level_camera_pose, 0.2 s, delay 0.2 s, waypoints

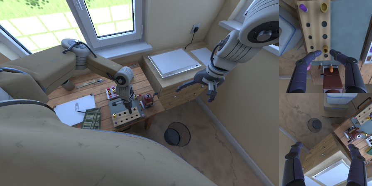R 255 375 229, 0 100 0, -93 0 37, 126, tips 0 -74 146, 0 74 147. L -74 608 257, 0 100 0, -37 0 93, 22, tips 0 19 146, 0 -19 147. Base. Camera 672, 0 84 54, 100 0 0
R564594307500600500407500537126t500500500i500500500 L482652314500600500463500593022t500500500i500500500 B500500500

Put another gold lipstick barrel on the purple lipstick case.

L482654314501600500463500593022i500501500
